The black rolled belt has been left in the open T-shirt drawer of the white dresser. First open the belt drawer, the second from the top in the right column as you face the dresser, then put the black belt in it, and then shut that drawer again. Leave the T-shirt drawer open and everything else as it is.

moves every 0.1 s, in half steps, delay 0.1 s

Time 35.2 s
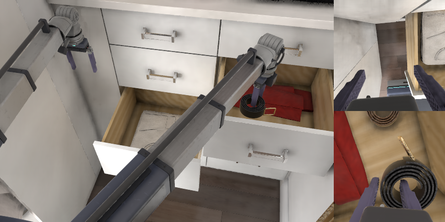C550 R568715438500600500439500421034e552653418 L404715485500600500598500479080e399653460

R499556498e502546499 L499558498e500546500
R499554498e502546499 L499556498e500546500
R499556498e502546499 L499558498e500546500
R499554498e502546499 L499556498e500546500
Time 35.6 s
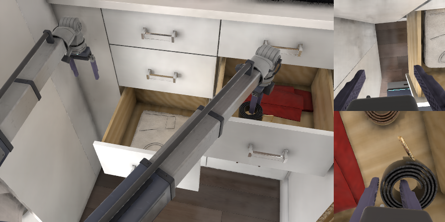C550 R568725438500600500439500421034e552663418 L404725485500600500598500479080e399663460

R499554498e502546499 L499556498e500546500
R499556498e502546499 L499558498e500546500
R499556498e502546499 L499556498e500546500
R499554498e500546500 L499556498e500546500
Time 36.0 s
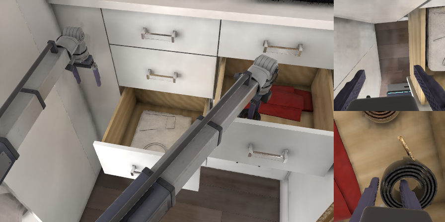C550 R568735438500600500439500421034e552673418 L404735484500600500598500479080e399673460

R497552499e500548500 L497554499e500548500
R497544499e500546500 L497546499e500546500
R499532498e502536499 L499534498e500536500
R499514498e502520499 L499516498e500520500
